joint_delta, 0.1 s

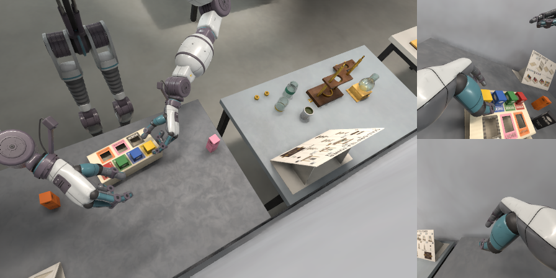R joints 109 54 -116 111 10 -17 140, 734 -82 357, 17 76 -62, 98 -7 19, 24, tips 22 27 153, 22 88 155, 8 55 93. L joints 24 55 -51 118 12 -19 104, 532 77 105, 10 -84 -53, -99 -12 0, 37, tips 22 -18 153, 21 -97 155, 9 -54 88. Torso joints 550. Base. Camera 978 -81 1049, -34 35 -88, 49 86 15

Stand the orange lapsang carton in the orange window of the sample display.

R500500500500500500500499t500500500i501499500m500500500 L514513503532518472501507t499504500i500495500m499499505 B500500500
